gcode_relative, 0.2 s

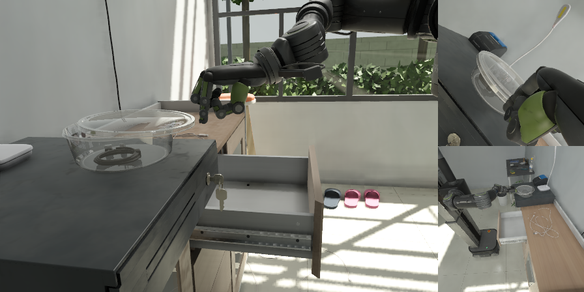R 528 138 293, 44 16 -88, 83 30 47, 0, tips 23 46 76, 21 53 110, 6 50 71, -12 47 64, -27 43 59. Camera 377 673 409, 23 -93 -29, -97 -22 -4

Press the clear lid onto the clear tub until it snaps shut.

G91 G1 X3.4 Y1.1 Z-0.2
